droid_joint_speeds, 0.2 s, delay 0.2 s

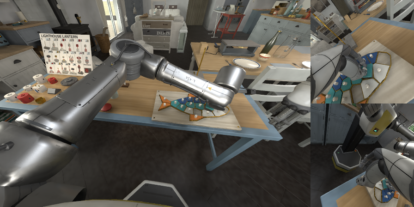R joints 78 100 -71 110 143 -94 -97, 426 -439 108, 0 0 -100, -59 81 0, 35, tips 14 25 134, 26 76 136, 6 76 135, -11 44 71. L joints 100 11 -86 98 59 -79 108, 560 -243 42, -4 -7 -100, -99 13 3, 0, tips 17 -40 134, 26 -61 136, 6 -51 133, -11 -47 60. Torso joints 555. Base. Head 7 45. Camera 135 7 441, 69 9 -71, 13 -99 0

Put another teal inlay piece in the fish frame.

[0.00, 0.00, 0.00, 0.00, 0.00, 0.00, 0.00, 0.66, 0.000, 0.000, 0.000, 0.000, 0.000, 0.000, 0.000, 0.000, 0.000, 0.000, 0.000, 0.000, -0.01, -0.04, 0.00, 0.02, -0.05, -0.21, 0.40, 1.00, 0.000, 0.000, 0.000, 0.000, 0.000, 0.000, 0.000, 0.000, 0.000, 0.000, 0.000, 0.000, 0.000, 0.000, 0.000, 0.00, 0.00, 0.00]
